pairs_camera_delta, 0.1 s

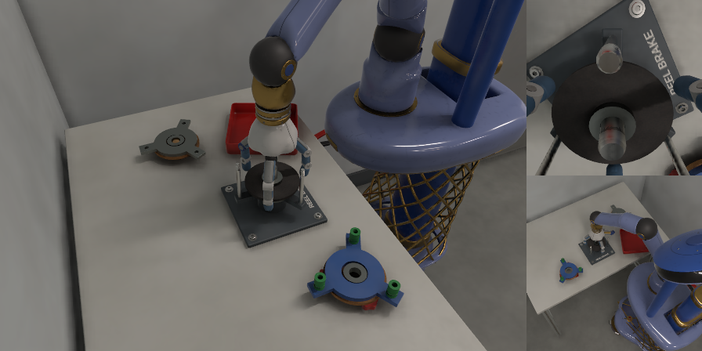R 19 7 819, 1 73 69, 79 42 -45, 116, tips 0 -66 146, 57 33 147, -57 33 147. Camera 647, -1 -73 -69

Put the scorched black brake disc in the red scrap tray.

position x=+0 y=+0 z=+0 grip=-18 thumb thumb_x=+0 thumb_y=+12 thumb_z=+1 index index_x=-9 index_y=-6 index_z=+0 middle middle_x=+9 middle_y=-6 middle_z=+0
